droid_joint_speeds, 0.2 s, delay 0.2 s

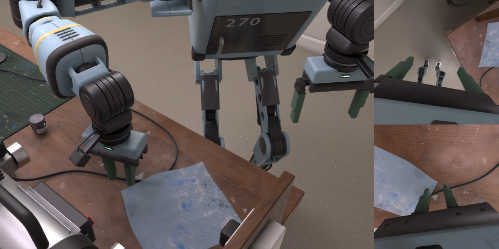R joints 135 63 -111 100 -87 79 -118, 517 -386 807, 0 0 -100, -45 -89 0, 32. L joints 131 17 -85 93 -82 97 -102, 498 27 922, 0 0 -100, 0 -100 0, 110. Torso joints 310. Camera 1017 -307 1406, -73 8 -68, 11 99 0

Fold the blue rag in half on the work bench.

[0.00, 0.00, 0.00, 0.00, 0.00, 0.00, 0.00, 0.71, 0.00, 0.00, 0.00, -0.01, 0.00, 0.00, 0.00, 0.00, 0.000]
